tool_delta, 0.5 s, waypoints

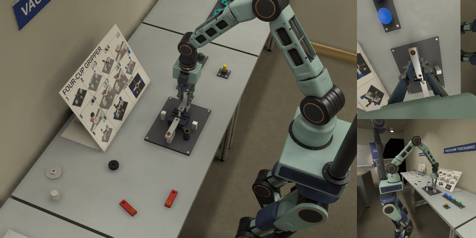R 74 1334 1248, 0 100 0, 93 0 -37, 21. Base. Camera 1424, 3 76 65, 100 -4 0

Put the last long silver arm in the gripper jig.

R499504509500500503479 B500500500
